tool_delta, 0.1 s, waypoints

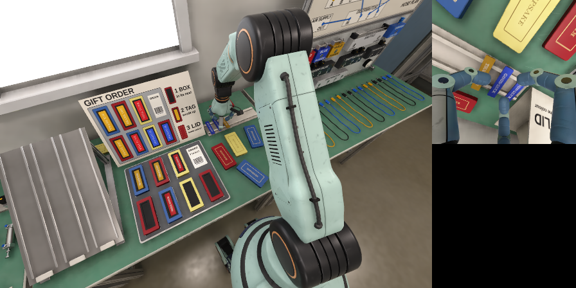R 24 640 558, -1 100 0, -89 -1 -46, 44, tips 0 -30 133, 25 15 132, -26 15 133. Base. Head -28 56. Camera 1516, 0 83 56, 100 0 0

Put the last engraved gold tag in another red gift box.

R476474516501500500501t500500500i500500500m500500500 B500500500 E501500
